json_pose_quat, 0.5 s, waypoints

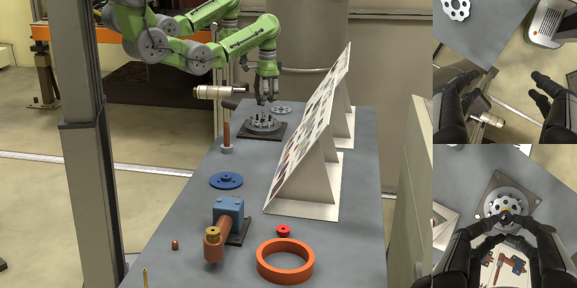R 502 69 121, -1 -1 -100, -22 98 -1, 20, tips 18 -17 147, 18 19 147, -18 7 143, -18 -7 143. L 410 391 170, 0 0 -100, -97 -26 0, 90, tips 19 53 146, 18 -53 147, -18 -53 147, -18 54 146. Base. Camera 216 -1564 699, 6 91 -41, 100 -8 -2
{"right": {"position": [0.502, 0.069, 0.121], "rotation": [0.008, 0.109, -0.994, 0.005], "gripper": 0.020, "thumb": [0.018, -0.017, 0.147], "index": [0.018, 0.019, 0.147], "middle": [-0.018, 0.007, 0.143], "ring": [-0.018, -0.007, 0.143]}, "left": {"position": [0.410, 0.391, 0.170], "rotation": [0.000, -0.792, 0.610, 0.001], "gripper": 0.090, "thumb": [0.019, 0.053, 0.146], "index": [0.018, -0.053, 0.147], "middle": [-0.018, -0.053, 0.147], "ring": [-0.018, 0.054, 0.146]}, "base": [0.000, 0.000, 0.000]}

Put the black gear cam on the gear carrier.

{"right": {"position": [0.512, 0.077, 0.104], "rotation": [0.002, 0.122, -0.993, 0.000], "gripper": 0.007, "thumb": [0.018, -0.015, 0.146], "index": [0.018, 0.015, 0.146], "middle": [-0.018, 0.014, 0.146], "ring": [-0.018, -0.015, 0.146]}, "left": {"position": [0.410, 0.390, 0.170], "index": [0.018, -0.053, 0.146], "middle": [-0.018, -0.053, 0.146], "ring": [-0.018, 0.053, 0.146]}}
